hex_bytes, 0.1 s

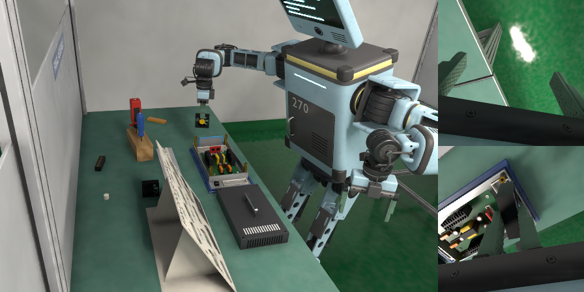R -34 622 1473, 0 100 3, 2 -3 100, 19. L 442 621 833, 0 100 -1, 97 0 -24, 110. Base. Camera 806, 3 46 89, 100 -6 0

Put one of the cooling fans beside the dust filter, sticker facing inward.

7D57B78DF8077F7704FFF800800800800800800000800800800
